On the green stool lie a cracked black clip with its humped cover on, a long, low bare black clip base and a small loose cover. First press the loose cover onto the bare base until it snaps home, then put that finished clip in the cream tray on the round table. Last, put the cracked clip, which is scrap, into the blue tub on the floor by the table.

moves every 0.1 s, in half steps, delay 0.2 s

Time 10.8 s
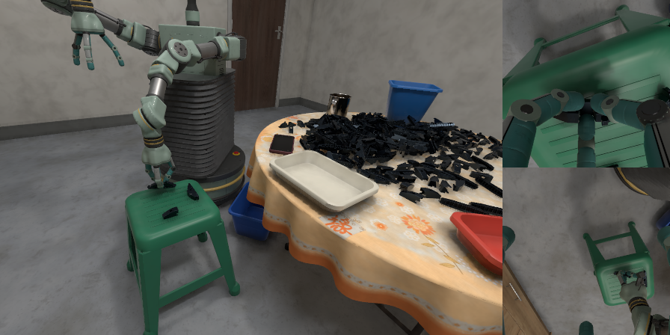C529 R366526473500600500598500479142t500418647i571541647m429541647e317476522 L425616424500600502573498568013t500513644i512496644m485492646e433518481

L498496489494568495500m510505495
L500496500501592496500t500497499e500510503
L503496502502598494500i495500498
L500498503504598495500
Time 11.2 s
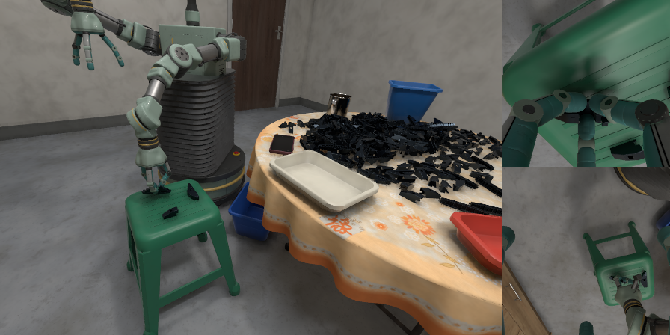C529 R366526473500600500598500479142t500418647i571541647m429541647e317476522 L424616417503600493586501552011t500512644i510497644m485491646e434521481

L500498503502598494500e504508498
L503496502502598494500
L502496504502598494500
L503496502504598495500e506510499
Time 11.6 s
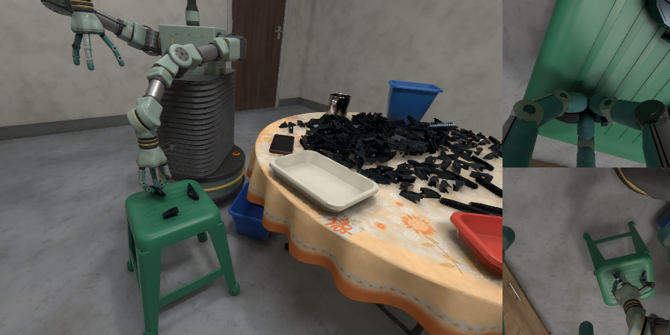C529 R366526473500600500598500479142t500418647i571541647m429541647e317476522 L424616417503600493600497491010t500512644i510498643m485491646e434521481

L503498502504598495500
L500498503502598494500
L502496501502598494500e504512498
L502496501503598492500
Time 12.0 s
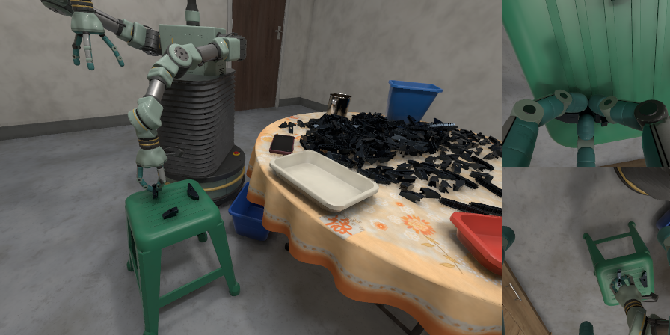C529 R366526473500600500598500479142t500418647i571541647m429541647e317476522 L424616417502600493574494433010t500512644i510498643m485491646e434521481

L500496503503598492500
L500496503502598494500e504508498
L503496502504598495500
L502498504504598495500e502516501
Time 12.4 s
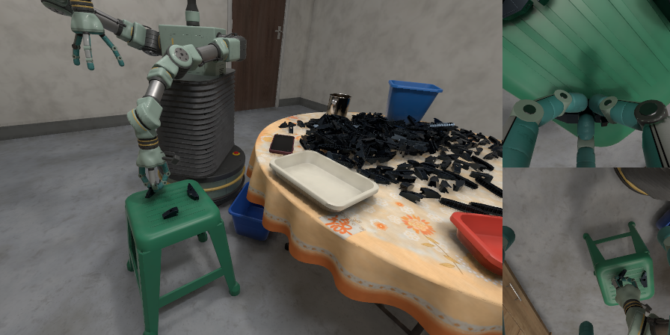C529 R366526473500600500598500479142t500418647i571541647m429541647e317476522 L424616417503600494520493402010t500512644i510498643m485491646e434522481

L503500502504592495500
L502510504501564496500
L502520501
L503524502
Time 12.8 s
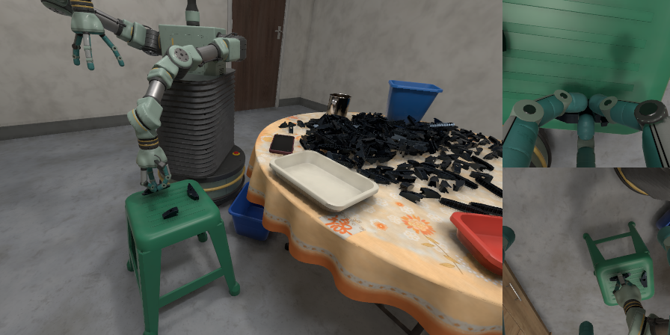C529 R366526473500600500598500479142t500418647i571541647m429541647e317476522 L424617417502600494458496409010t500512644i510498643m485491646e434522481

L503520502
hold
L502504504
hold
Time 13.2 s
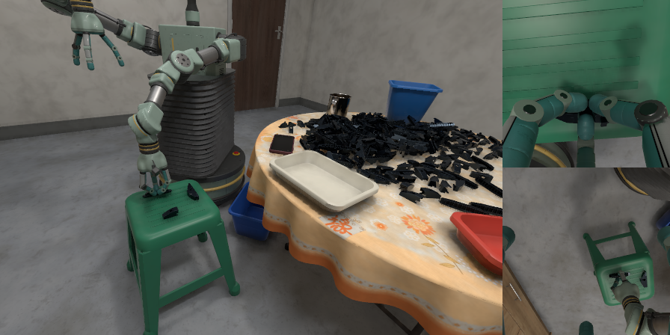C529 R366526473500600500598500479142t500418647i571541647m429541647e317476522 L424620417503600494447496416010t500512644i510498643m485491646e436526481

hold
Lt500500499i497498498m508506495
Lt500506501i503494501m502502498
Lt500513502i511490503m494497500
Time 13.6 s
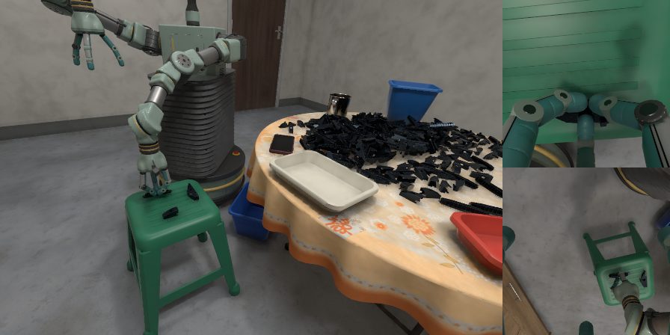C529 R366526473500600500598500479142t500418647i571541647m429541647e317476522 L424620417503600494447496416010t500512644i510498643m485491646e436527481

L502502504500500500500t500514503i513489504m491496501
Li512490503m489495503
Li506495501m490495502
Li502498500m497498501
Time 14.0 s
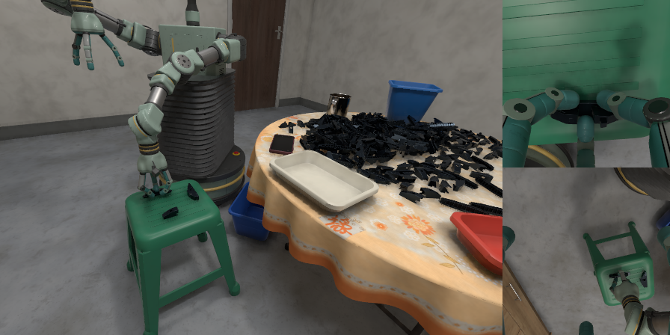C529 R366526473500600500598500479142t500418647i571541647m429541647e317476522 L424621417503600494446496416026t500523646i518491645m483489645e436527481

hold
L500486503
L502464501m501500500
L506448495496504505500m501501500
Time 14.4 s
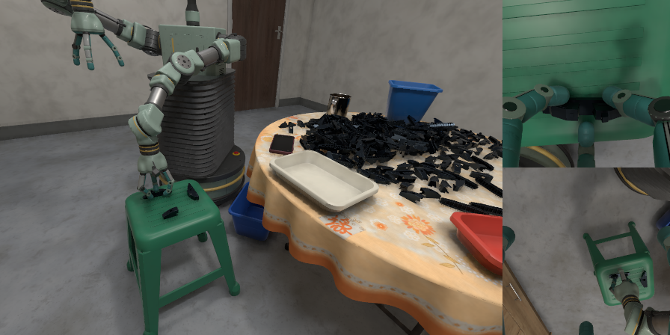C529 R366526473500600500598500479142t500418647i571541647m429541647e317476522 L424621417503600494446496416039t500527647i524486646m475486647e436527481

L515446486492510511500
L527456473487516518500
L537470463483522523500e531464478
L541482458479524525500e541478475
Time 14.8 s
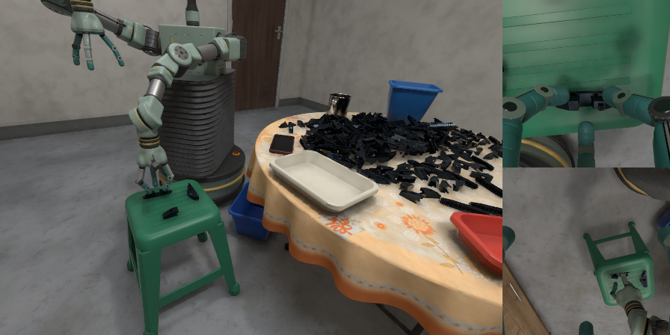C529 R366526473500600500598500479142t500418647i571541647m429541647e317476522 L424614416500600492444493417039t500527647i524486646m476486647e434519481

L542490459478524526500e548488476
L544490460478524526500e555498473
L548492461478526526500e562508473
L553494462477526525500e569516471
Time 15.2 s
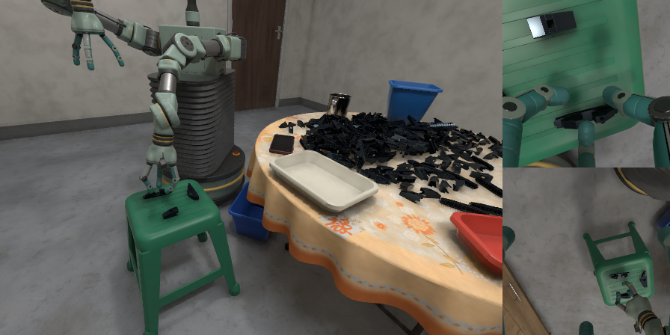C529 R366526473500600500598500479142t500418647i571541647m429541647e317476522 L431610408483597481436474428039t500527647i524486646m476487647e440512477

L557496463475526527500e575528473
L558500465478524526500e578544475
L554500470481522523500e574550480
L540498480485516517500e557542487
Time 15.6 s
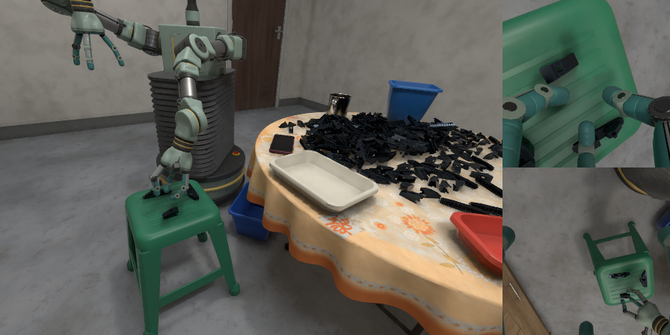C529 R366526473500600500598500479142t500418647i571541647m429541647e317476522 L439609400463589472431454444039t500527647i524486646m476487647e452513471

L522498491e531526495
Le511516498
R500498503
hold
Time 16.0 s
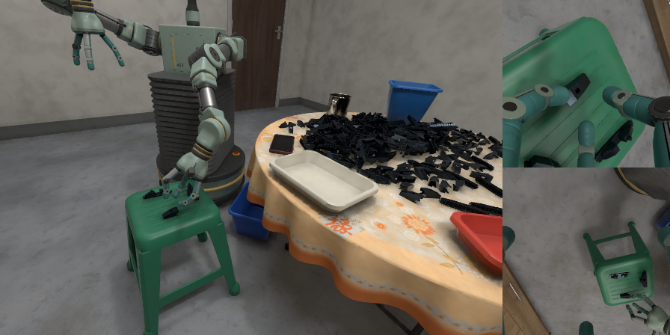C529 R366526473500600500598500479142t500418647i571541647m429541647e317476522 L447609395450581469432441456039t500527647i524486646m476487647e462519469

hold
L494512495
L487526488e507564508
L481538486e508584513
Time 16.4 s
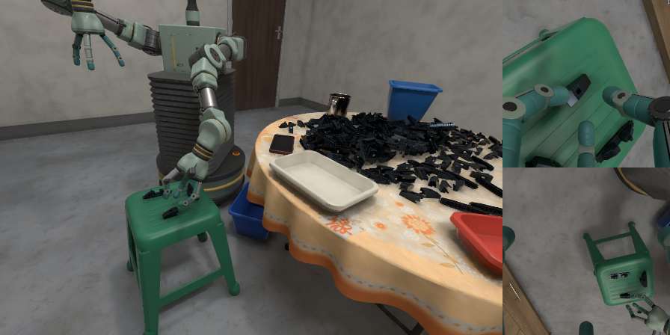C529 R366526473500600500598500479142t500418647i571541647m429541647e317476522 L447610395450581469432441456039t500527647i524486646m476487647e462520469

L478538489e515582513
L483532493e525570513
L491524496497500500500e527556510
L493512500e518536506
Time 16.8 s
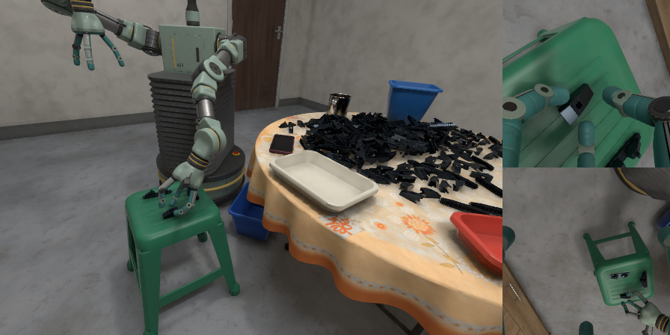C529 R366526473500600500598500479142t500418647i571541647m429541647e317476522 L443617392450581469432442456039t500527647i524486646m476487647e464531470

hold
hold
L502496504500500500500
hold
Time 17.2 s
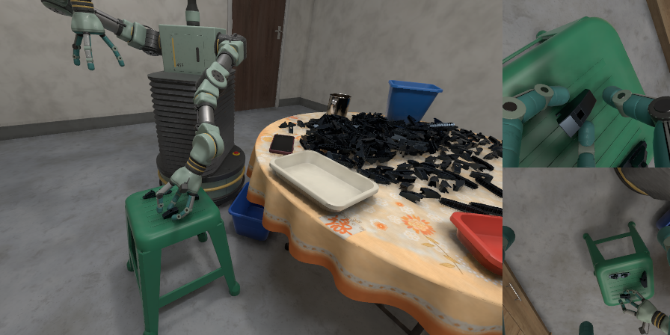C529 R366526473500600500598500479142t500418647i571541647m429541647e317476522 L442620391450581469432441457039t500527647i524486646m476487647e466538472

hold
Lt500495500i497502500m504502500
Lt500488500i490506500m511506500
hold
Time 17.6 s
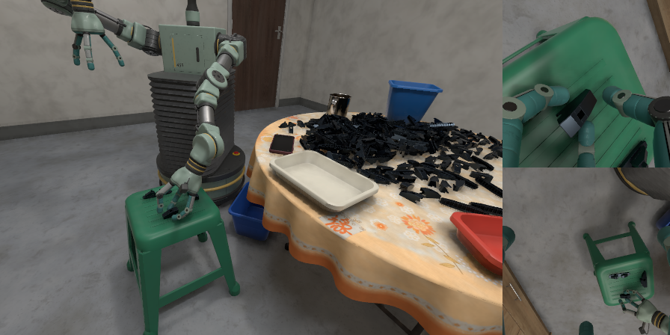C529 R366526473500600500598500479142t500418647i571541647m429541647e317476522 L442620391450581469431441457038t500527647i524486646m476487647e467538472

Lt500494500i496503500m505503500
Li498501499m502501499
Lt500499500i496502500m503501499
Li495502500
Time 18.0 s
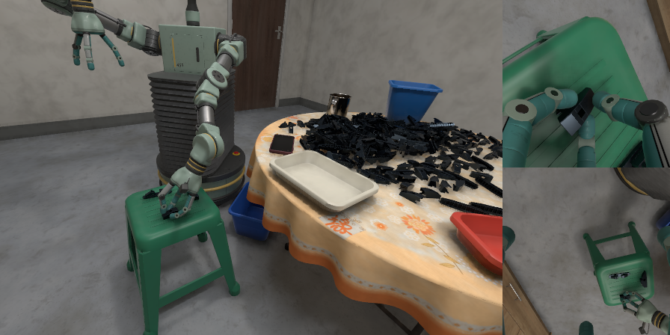C529 R366526473500600500598500479142t500418647i571541647m429541647e317476522 L442620391450581469431441457020t500516647i517491647m484492647e467538472

Lm504501499
Li495502499
Li494502498m505501499
hold
